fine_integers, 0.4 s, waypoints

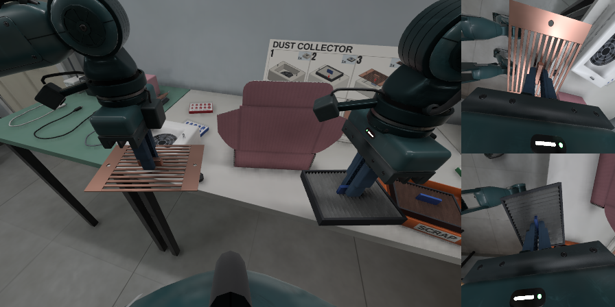R 303 -200 155, -1 0 -100, 100 1 -1, 5. L 360 149 161, 0 0 -100, 100 1 0, 11. Base. Head 0 42. Camera 113 0 399, 74 0 -67, 0 -100 0
30293,-20045,15501,-22119,-22288,101,481,36011,14860,16139,-22134,-22284,-22,1121,0,0,0,-4,7341

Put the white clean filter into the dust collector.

30288,-20017,15528,-22122,-22291,110,0,36024,14881,16203,-22139,-22299,0,0,1439,7031,-494,9,7343
